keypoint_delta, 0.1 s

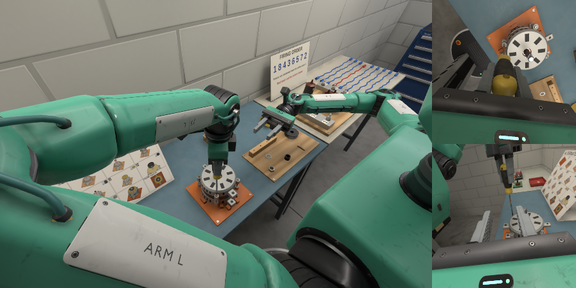R 166 462 514, -67 6 -74, -74 0 67, 42. L 8 455 362, 0 100 0, 0 0 100, 31. Base. Camera 700, 1 71 70, 100 -1 0

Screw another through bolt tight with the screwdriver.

R500500500501500500501500500 L500507500502500468497500530 B500500500
